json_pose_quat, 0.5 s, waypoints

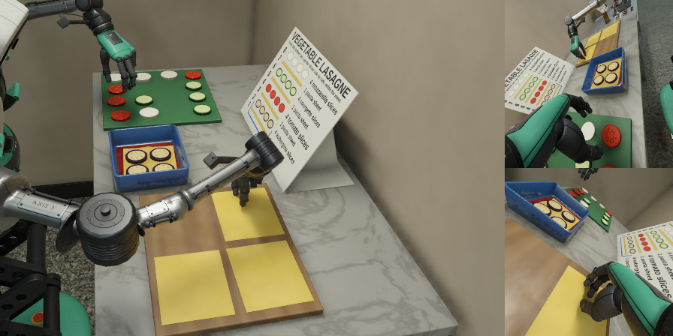R 624 -161 32, 0 1 -100, 10 100 1, 16, tips 15 32 124, 24 72 126, 6 55 125, -10 40 66, -22 39 60. L 399 302 123, 1 -1 -100, -57 82 -1, 61, tips 15 -8 124, 24 -85 125, 6 -85 125, -10 -40 66, -21 -40 59. Base. Camera 317 -1045 771, 28 77 -57, 95 -30 6
{"right": {"position": [0.624, -0.161, 0.032], "rotation": [0.001, 0.050, 0.999, 0.003], "gripper": 0.016, "thumb": [0.015, 0.032, 0.124], "index": [0.024, 0.072, 0.126], "middle": [0.006, 0.055, 0.125], "ring": [-0.010, 0.040, 0.066], "little": [-0.022, 0.039, 0.060]}, "left": {"position": [0.399, 0.302, 0.123], "rotation": [0.001, -0.299, 0.954, -0.007], "gripper": 0.061, "thumb": [0.015, -0.008, 0.124], "index": [0.024, -0.085, 0.125], "middle": [0.006, -0.085, 0.125], "ring": [-0.010, -0.040, 0.066], "little": [-0.021, -0.040, 0.059]}, "base": [0.000, 0.000, 0.000]}

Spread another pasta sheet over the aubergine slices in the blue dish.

{"right": {"position": [0.624, -0.162, 0.029], "rotation": [0.000, 0.049, 0.999, -0.001], "gripper": 0.005, "thumb": [0.015, 0.039, 0.124], "index": [0.024, 0.071, 0.126], "middle": [0.006, 0.046, 0.125], "little": [-0.021, 0.039, 0.060]}, "left": {"gripper": 0.062, "little": [-0.022, -0.040, 0.058]}}
